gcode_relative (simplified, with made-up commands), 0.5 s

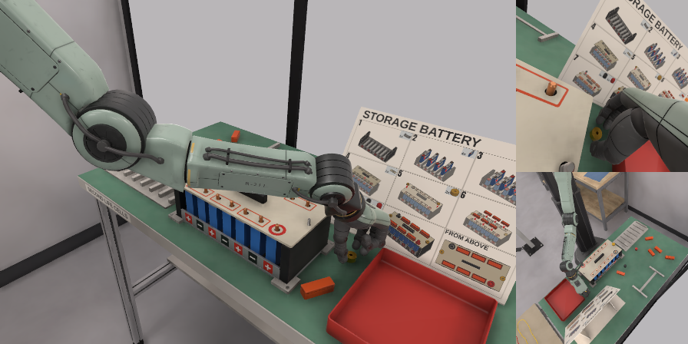R 624 -389 892, 0 0 -100, 99 -15 0, 35, tips 19 29 149, 31 83 150, 8 84 150, -13 49 80. Base. Camera 70 -658 1414, 61 62 -49, 72 -69 2

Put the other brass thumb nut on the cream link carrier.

G91 G1 X0.6 Y2.0 Z-10.3 A0.1 B0.1 C-0.5 S10.9
M100 (thumb) -0.1 12.6 -0.4
M100 (index) 0.0 -13.6 -0.2
M100 (middle) 0.0 -13.1 -0.2
M100 (ring) 0.0 -1.0 -0.1
